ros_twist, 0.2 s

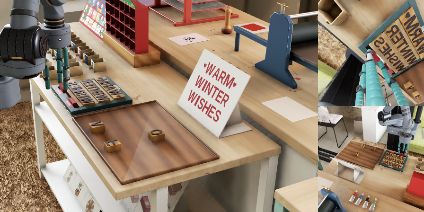R 318 134 50, -2 0 -100, 100 1 -2, 51. Base. Camera -115 -1456 766, 41 80 -44, 89 -45 1

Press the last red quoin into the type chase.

twist: {linear: {x: 0.000, y: 0.000, z: -0.029}, angular: {x: 0.00, y: 0.00, z: 0.00}}
gripper: {position: 0.043}
cmd_vel: {linear: {x: 0.000, y: 0.000}, angular: {z: 0.00}}
